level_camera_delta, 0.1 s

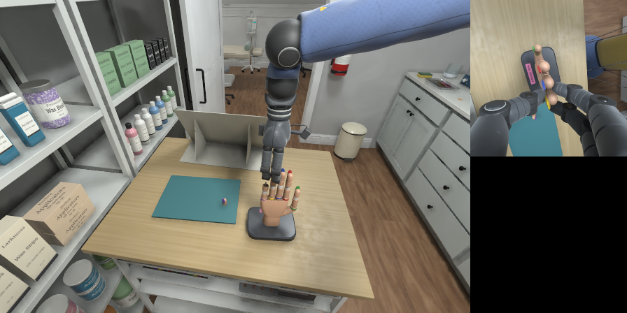R 113 441 481, 1 99 -13, -36 -12 -93, 4, tips 0 -15 176, 15 14 178, -15 10 176. Camera 1569, 0 61 79, 100 0 0

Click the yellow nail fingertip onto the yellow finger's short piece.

R499502500500500500496t500507498i500494498m500498500
